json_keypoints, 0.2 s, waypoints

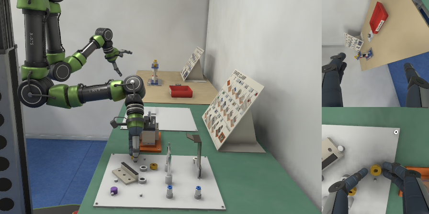R 371 -369 826, 0 0 -100, 13 99 0, 33, tips 0 -26 145, 12 25 146, -12 25 146. L 468 490 1026, 71 50 -50, -41 -28 -87, 126, tips 0 75 145, 12 -74 147, -12 -74 147. Base. Camera 188 -1301 1282, 27 92 -28, 96 -27 4
{"right": {"points": [371.0, -368.7, 946.1, 367.4, -395.1, 826.1, 374.4, -342.3, 826.1], "thumb": [0.0, -25.8, 145.1], "index": [11.5, 24.7, 146.4], "middle": [-11.5, 24.6, 146.5]}, "left": {"points": [382.5, 430.6, 1085.1, 438.1, 469.7, 962.2, 497.7, 511.0, 1089.0], "thumb": [0.0, 75.2, 145.4], "index": [11.5, -74.1, 146.5], "middle": [-11.5, -74.1, 146.5]}, "base": [0.0, 0.0, 0.000]}

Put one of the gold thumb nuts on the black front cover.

{"right": {"points": [370.9, -368.5, 944.0, 367.4, -395.2, 824.0, 374.4, -341.8, 824.0], "thumb": [0.0, -26.0, 145.1], "index": [11.5, 25.0, 146.5], "middle": [-11.5, 24.9, 146.6]}, "left": {"points": [382.7, 430.6, 1085.1, 438.3, 469.7, 962.1, 497.9, 511.0, 1089.0]}}
